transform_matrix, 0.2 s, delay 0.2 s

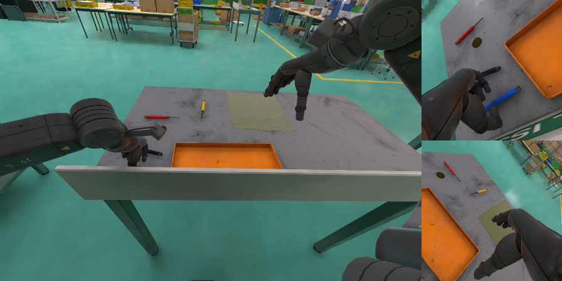R 410 -362 223, 0 0 -100, 100 0 0, 96, tips 15 -12 123, 21 106 124, 4 106 125, -13 107 122, -28 104 102. L 498 16 22, -19 7 -98, -92 33 20, 17, tips 17 -24 106, 17 -69 108, 6 -43 74, -10 -40 66, -21 -39 60. Base. Camera 150 -37 427, 65 -32 -69, -39 -92 6
right matrix: 0.001 1.000 -0.001 0.410 1.000 -0.001 0.001 -0.362 0.001 -0.001 -1.000 0.223; gripper: 0.096; thumb: 0.015 -0.012 0.123; index: 0.021 0.106 0.124; middle: 0.004 0.106 0.125; ring: -0.013 0.107 0.122; little: -0.028 0.104 0.102
left matrix: -0.338 -0.921 -0.192 0.498 -0.941 0.331 0.071 0.016 -0.001 0.205 -0.979 0.022; gripper: 0.017; thumb: 0.017 -0.024 0.106; index: 0.017 -0.069 0.108; middle: 0.006 -0.043 0.074; ring: -0.010 -0.040 0.066; little: -0.021 -0.039 0.060
base: 0.000 0.000 0.000

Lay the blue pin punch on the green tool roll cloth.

right matrix: 0.001 1.000 0.000 0.410 1.000 -0.001 0.000 -0.362 0.000 0.000 -1.000 0.223
left matrix: -0.339 -0.921 -0.192 0.494 -0.941 0.331 0.071 0.018 -0.001 0.205 -0.979 0.002; gripper: 0.008; thumb: 0.017 -0.029 0.106; index: 0.018 -0.061 0.108; middle: 0.006 -0.044 0.074; ring: -0.010 -0.041 0.066; little: -0.021 -0.040 0.060
